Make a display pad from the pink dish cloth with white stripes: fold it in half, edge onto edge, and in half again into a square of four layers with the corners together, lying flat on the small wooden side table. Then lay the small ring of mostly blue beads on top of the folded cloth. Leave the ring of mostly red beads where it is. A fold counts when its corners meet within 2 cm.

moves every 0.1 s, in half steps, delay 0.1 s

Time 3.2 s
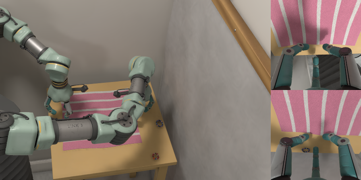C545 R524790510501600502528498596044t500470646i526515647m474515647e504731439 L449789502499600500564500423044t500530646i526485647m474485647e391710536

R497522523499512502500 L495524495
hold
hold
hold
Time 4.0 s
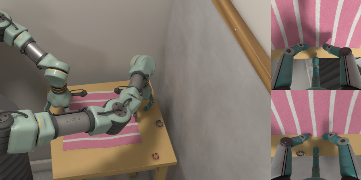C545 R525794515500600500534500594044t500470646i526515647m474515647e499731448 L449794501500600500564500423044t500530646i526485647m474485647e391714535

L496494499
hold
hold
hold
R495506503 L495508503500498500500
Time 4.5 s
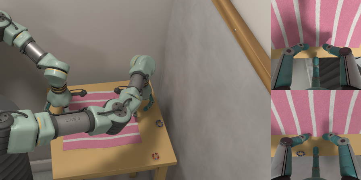C545 R525794515500600500534500594044t500470646i526515647m474515647e499731448 L449793501500600500564500423044t500530646i526485647m474485647e390714535

R492516508498498500500 L493520506
R492524508 L493528506
R493522506 L495524503
R498514500 L498514499
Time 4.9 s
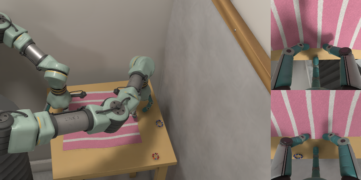C545 R524797516499600499533501594044t500470646i526515647m474515647e498732451 L448797502500600500565500424044t500530646i526485647m474485647e390716536

L497506497
R497504497500500498500
Li501500500m499500500
Ri501502501
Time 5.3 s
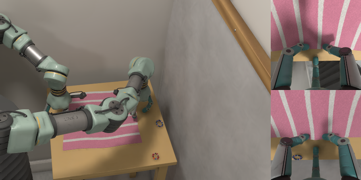C545 R524798516500600500533500594043t500470646i525514646m474515647e497733451 L448798502501600500565500424043t500530646i526485646m475485647e390717535

Ri502502501 Li501500501
Rt500504500i498499501m504498500 Lt500497500i498502501m503502500
R495502497i497498501 L500504498t500496500m503503500
Rt500504500m505497500 L502504500499500502500i497502500m504503500
R493502496t500504500i496498500m505497500 L502504500t500496500i497503500m504503500
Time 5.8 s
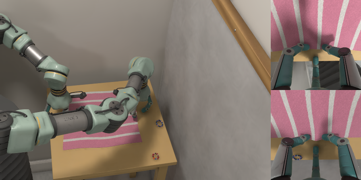C545 R523798517500600500533500594038t500473646i524514646m477513647e497733451 L448798502501600500565500424039t500527646i524485646m477486646e390717535

R492502494t500504500i496498500m505497500 L502504500t500496500i497503500m504502500
R490502494t500504500i496498500m505497500 L502502500m504502500
Rt500504500i497497500m505497500 L502504500t500497501i498502501m504502500
R491502496t500504501i497497501m505497500 L504504499t500497501i498502501m504502500
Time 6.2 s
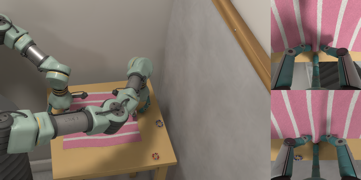C545 R523798516500600500533500594027t500478646i519512646m482510647e497733450 L449798502500600500565500424030t500522646i520487646m481489646e391717535

R491502496t500504501i497497501m505497500 L504504499t500497501i498502501m504502500
R491502496t500504500i497498500m505497499 L504504501t500496500i498502501m504502500
R491504496t500505500i496497500m505497500 Lt500496500i498503501m504503500
Rt500505500i496497500m505497500 Lt500496501i498503501m504503500
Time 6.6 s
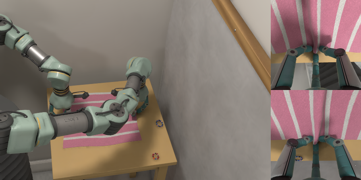C545 R522798516500600500533500594016t500483647i515509646m488507647e498734450 L451798503500600500565500424020t500517646i516489646m485491647e391717534

Rt500505500m504498500 L500504498t500496501i498503501m504503500
R497502497t500504500i497498500m505497499 Lt500496501i497503501m504502500
R497502497t500504500i497498500m505497499 L498504499t500495500i497503500m505502500
Rt500504501i497498501m504497500 Lt500495500i497503500m505502500
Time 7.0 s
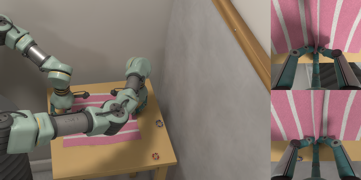C545 R521798516500600500533500594005t500489646i510507646m493504647e498734449 L451798503500600500565500424009t500512647i512492646m490494647e392717534

Rt500504501i497498501m505497500 Lt500495500i496502500m505503500
Rt500500499i496497500m504498499 Lt500496501i497502501m505503500
Rt500500499i495497500m501499499 Lt500495500i496502500m505503499
Ri494496499m501499498 Lt500500499i495503500m507504499
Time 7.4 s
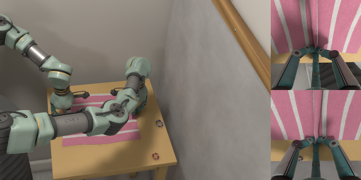C545 R521797516500600500533500594003t500489648i509505648m493504648e498734449 L451797503500600500565500424003t500508648i510494647m493495648e392717534

Rt500506498i495497497m508496496 Lt500496498i497502498m505503497
Rt500512495i488494492m515492491 Lt500490495i489506494m512507493
Rt500517491i482490487m522488486 Lt500484492i482509489m519510487
Rt500517490i481489486m523487484 Lt500481490i478512486m522513484
Lt500482490i479512486
R497502497
R494490501 L494492499500498500500
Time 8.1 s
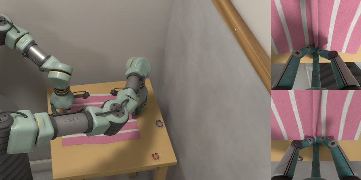C545 R521798516500600500533500594001t500490647i507504647m494503647e498734449 L451797503500600500565500424000t500506647i510495647m495497648e392717534

R491472506500498500500 L492474500500496500500
R482446519500494500500 L487446499500494500500
R472424529500492500500 L483422498500492500500
R462416540500484500500 L477416499502486501500
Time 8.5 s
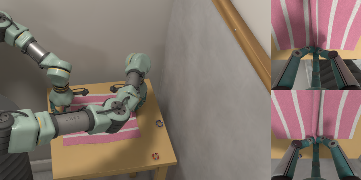C545 R520792518500600500531500595001t500490647i507504647m494503647e498732450 L450792503500600500567500426000t500506647i510495647m494497648e391714535

R456422548500476500500 L477424499505476505500
R450428555500470500500e475446558 L477432499508472508500
R447430560500470500500e468442563 L477434499508470508500
R445428563500472500500 L477432499508470508500
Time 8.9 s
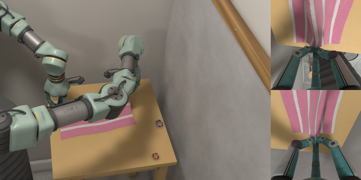C545 R512779527500600500517500599001t500490647i507504647m494503647e496723457 L446779503496600503577505436000t500506647i510495647m494497648e390704537

R443428563500472500500 L475430500508470506500
R443430563500472500500 L473430500506472507500
R445434561500474500500 L473434498506474507500
R453442551500478500500 L477444499506478507500
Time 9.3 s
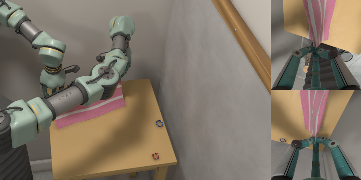C545 R503767539500600499499501600001t500490647i507504647m494503647e489713468 L442767503492599506587510451000t500506647i510495647m495497648e389695537

R462454538502482500500 L484456500505482505500
R477470522502488500500 L490472500
L496486499500494502500
hold
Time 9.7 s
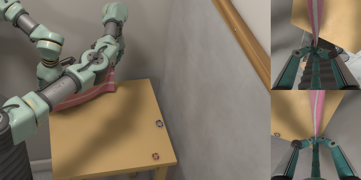C545 R497759546500600500489500599001t500490647i507504647m494503647e481706477 L439760503488599508591514460000t500506647i510495647m495497648e388689536

hold
hold
L496498499
hold
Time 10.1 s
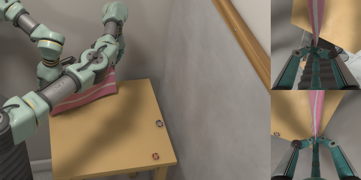C545 R497759546500600500489500599001t500490647i507504647m494503647e481705477 L439759503488599507591514461000t500506647i510495647m495497648e389689536

R495496495
R494496493
R494496493
R494496493
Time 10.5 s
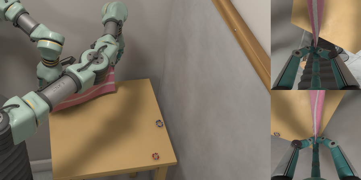C545 R497759546500600500489500599001t500490647i507504647m494503647e481706477 L439759503488599507591514461000t500506647i510495647m495497648e388689536

hold
hold
hold
hold
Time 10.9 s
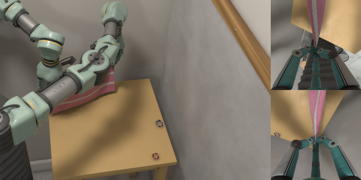C545 R496759546500600500489500599001t500490647i507504647m494503647e482706476 L439759503488599507591514461000t500506647i510495647m495497648e388689536

hold
hold
hold
hold
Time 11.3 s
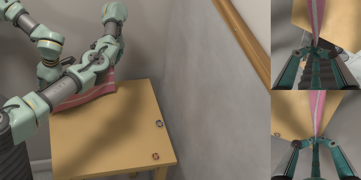C545 R496759546500600500489500599001t500490647i507504647m494503647e482706476 L439759503488599507591514461000t500506647i510495647m495497648e388689536

hold
hold
hold
hold
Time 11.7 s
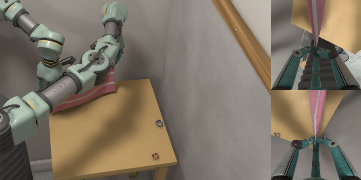C545 R496759546500600500489500599001t500490647i507504647m494503647e482706476 L439759503488599507591514461000t500506647i510495647m495497648e388689536

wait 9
R504506485 L504506485497500495500
R513516470 L513516470493500487500
R525530451 L523530451489502482500
R533538441 L529538443489500480500
R535544434 L534542436492500485500e525564486
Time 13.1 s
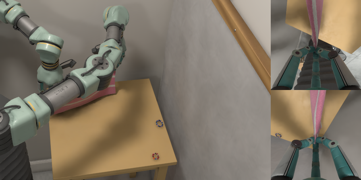C545 R499762542500600500489500599001t500490647i507504647m494503647e487708472 L442762499493600504592508461000t500506647i510495647m495497648e389693536

R537546433 L536544436496500491500e540558470
R536548436 L536548436e548550460
R534552438498498500500 L534552438
R531556443 L533558442
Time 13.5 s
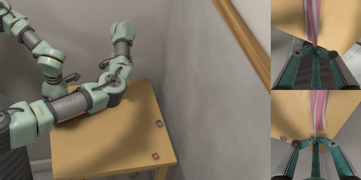C545 R506771530500600500489500599001t500490647i507504647m494503647e496715460 L449771487500600500592500460000t500506647i510495647m495497648e395702532

R530558447 L530560447
R529562450 L529564452
R529564450 L527566452
R529564450 L531564451500500498500
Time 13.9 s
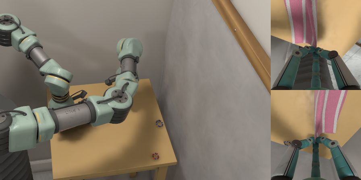C545 R512782520500600499488500599001t500490647i507504647m494503647e501722451 L455782478500600500592500460000t500506647i510495647m495497648e403711523

R531560449 L531560451
R528548454 L528548456497500497500
R524536463 L522536464497500495500
R513518478 L513518476
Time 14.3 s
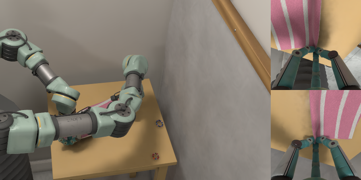C545 R518793511500600499488501599001t500490647i507504647m494503647e503729443 L461794469500600500592500460000t500506647i510495647m495497648e409719513

R504506491
hold
hold
hold
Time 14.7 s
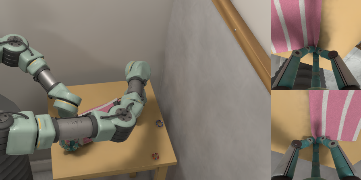C545 R520796509500600500488500599001t500490647i507504647m494503647e503730441 L463796466502600499592497460000t500506647i510495647m495497648e410721511

hold
hold
R498496500
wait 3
R498496499
hold
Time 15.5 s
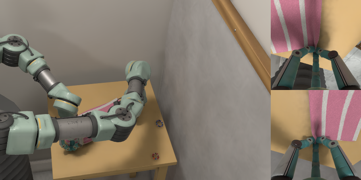C545 R520796509500600500488500599001t500490647i507504647m494503647e503730441 L463796466502600499592497460000t500506647i510495647m495497648e409721511

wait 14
Rt500516491m522488485 Lm521512485
Rt500508494i489494491m513493490 Lt500493494i487507491m512507490
Rt500490499i508505498m493505498 Lt500513499i505497498m492495498
Rt500476500i522513500m478514499 Lt500526500i519488499m477486499
Rt500473501i525515501m474516500 Lt500524500i522486500m473484500
Rt500481500 Lt500521500
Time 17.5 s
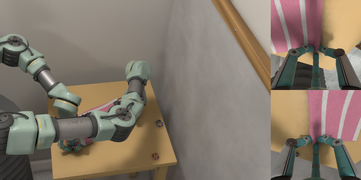C545 R520796509500600500488500599027t500476647i518510646m484510646e503730441 L463796466502600499592497460026t500523647i519490646m484491646e409721511

Rt500493500i509505501m490506501 Lt500509500i508495501m490494501
Rt500499500 Lm497498500
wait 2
R498496500m500499500
R507490504 L490492492
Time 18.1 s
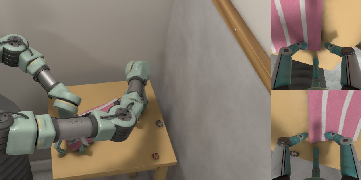C545 R520796509500600500488500599057t500463647i532518647m468519647e503730441 L463796466502600499592497460056t500536647i531482647m469482646e409721511

R517482510 L480484484
R522464513 L476466479
R519450512 L479452480
R514440507 L484442485
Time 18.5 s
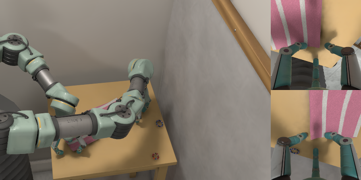C545 R523794510500600499488500599057t500463647i532518647m468518647e503728443 L461794464502600499592497460056t500536647i531482647m469482646e409720512

R509442502 L489442488
R504458499 L492458494
hold
hold
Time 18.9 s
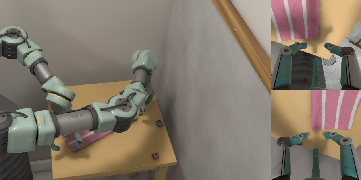C545 R526784512500600500488500599057t500463647i532518647m468518647e504722444 L459785462503600499592497460056t500536647i531482647m469482646e410714513

hold
R486496487500496500500 L500496525500494500500
R475494473500490500500 L503494553500488500500
R465492457500482500500 L506494585500482500500e473504542
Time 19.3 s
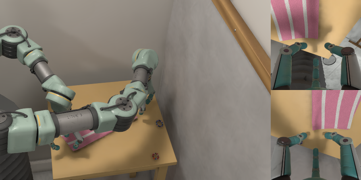C545 R525784511500600500487500599057t500463647i532518647m468518647e504722444 L459784462502600499592497461056t500536647i531482647m469482646e410713513

R457492451500478500500 L507494597500478502500
R454494445500476500500 L508494607500476502500
R449496444500476500500 L510494611502474501500
R445498443500474500500 L517496611502474500500
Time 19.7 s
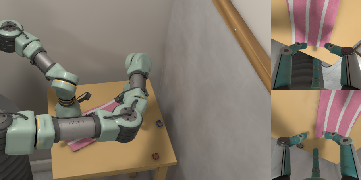C545 R519783503500600500475500597057t500463647i532518647m468518647e508723433 L461783479501600499596498473056t500536647i531482647m469482646e404713521

R439500445500472502500 L526500607502472500500
R431506445500468502500 L537506602500468500500
R428510448500468502500 L544512596500466502500
R431520453500470500500 L543520582500470502500
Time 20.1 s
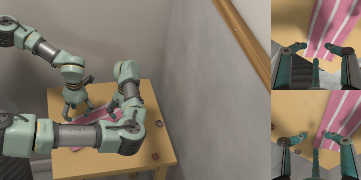C545 R509784493500600500459500591057t500463647i532518647m468518647e510723422 L465784499501600500600499490056t500536647i531482647m469482646e400712526

R441528461498474500500 L537528569502476501500
R454534470498482500500 L527532551502482500500
R467532481500488500500 L517532535502488500500
R481522490 L506522517
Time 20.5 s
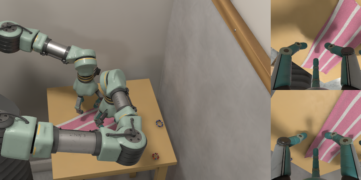C545 R498789486500600500444500583057t500463647i532518647m468518647e511726417 L473789513499600500600501507056t500536647i531482647m469482646e404716521

hold
L498500500
hold
R498498499
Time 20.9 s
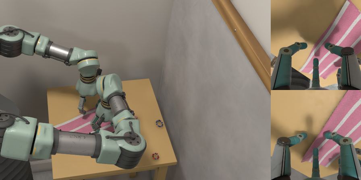C545 R496792484500600500442500582057t500463647i532518647m468518647e510728416 L474792515500600500600500509056t500536647i531482647m469482646e405718519

R498500499 L496498499
R498510499 L495510497
R498522499498500500500 L495522497
R498530499 L497532497
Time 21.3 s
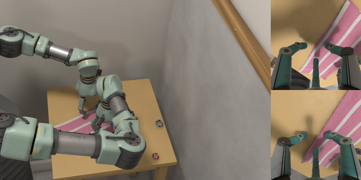C545 R496793484500600500442500582057t500463647i532518647m468518647e510728415 L474793515500600500600500509056t500536647i531482647m469482646e405718519

R500528498 L498528499500500498500
R500518498 L498518499
R498506499
Ri499500500
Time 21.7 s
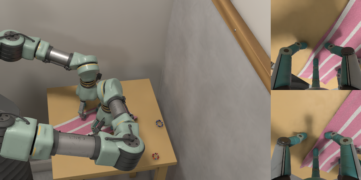C545 R496797484500600500442500582057t500463647i532518647m468518647e509731416 L474798515500600500600500509056t500536647i531482647m469482646e405722518

Lm500500501
Rm501501500
Rt500504500i496498500m504499500 L496502499t500496500i496502500m503502501
R496504501t500505500i495498500m505498500 L497502497t500495500i495503500m504502501
Rt500505500 L499502496t500495500m504502500
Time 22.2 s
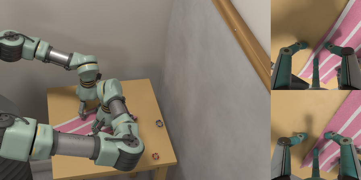C545 R496798484500600500442500582054t500465647i531517647m469517647e509731416 L474798514500600500600500509053t500535647i530483647m470482646e405722517

R495502503t500505500i495498500m504498500 L499502496502500501500t500495500i495503500m504503500
R495502503t500505500i495498500m504498500 L501504496t500495500i495503500m504503500
R493502504t500505500m504498500 Lt500495500i495503500
R493502504t500505500i496498500m504498500 L501502494t500495500i495503499m503503500
